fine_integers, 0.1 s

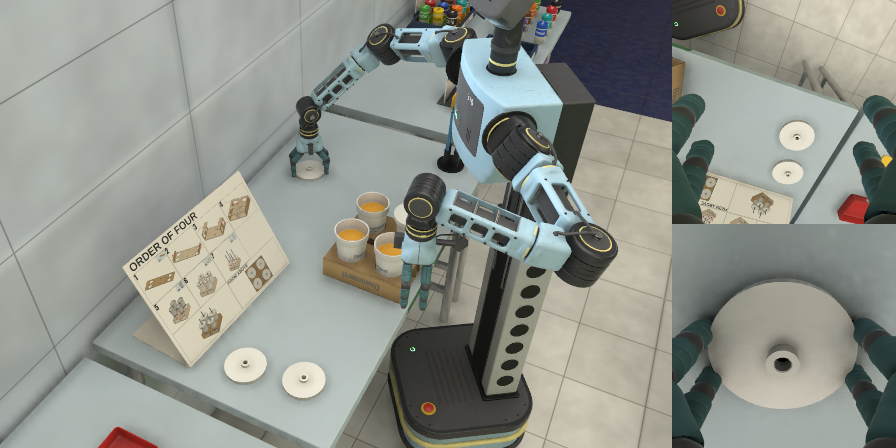R 459 -438 14, 0 0 -100, -100 -1 0, 88, tips 19 -53 131, 19 51 131, -19 51 131, -19 -53 131. L 319 398 335, 0 0 -100, 25 97 0, 104, tips 19 60 131, 19 -60 131, -19 -60 131, -19 60 131. Base. Camera 602 1322 1325, -10 -74 -66, -99 13 0
45936,-43835,1417,-22347,22067,-61,8782,1856,-5258,13118,1857,5144,13130,-1857,5145,13125,-1857,-5328,13144,31909,39846,33516,4004,31136,-23,10385,1858,6010,13091,1857,-5996,13079,-1857,-6039,13138,-1857,6013,13094,0,0,0

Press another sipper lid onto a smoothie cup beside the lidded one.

45934,-43823,2057,-22348,22067,-59,7282,1826,-2961,13106,1857,1517,12808,-1857,1427,12800,-1857,-1624,12940,31903,39838,33518,4005,31144,-16,10354,1858,6012,13092,1857,-5973,13057,-1857,-6033,13144,-1857,5966,13089,1,6,1
